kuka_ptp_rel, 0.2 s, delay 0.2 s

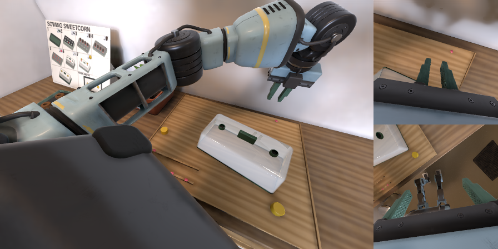R joints 137 32 -59 120 -57 115 -81, 339 -136 271, 0 0 -100, 0 -100 0, 110. L joints 128 12 -83 57 -100 96 -112, 678 119 133, 18 8 -98, 42 -91 0, 22. Torso joints 331. Base. Head 46 48. Camera 194 57 410, 47 48 -74, 72 -70 0

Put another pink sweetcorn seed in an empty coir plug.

R: PTP_REL {A1 -0.03, A2 0.04, A3 0.01, A4 0.00, A5 -0.02, A6 0.01, A7 -0.05}
L: PTP_REL {A1 -0.17, A2 -6.92, A3 -0.52, A4 -12.80, A5 -0.53, A6 -2.41, A7 -6.38}
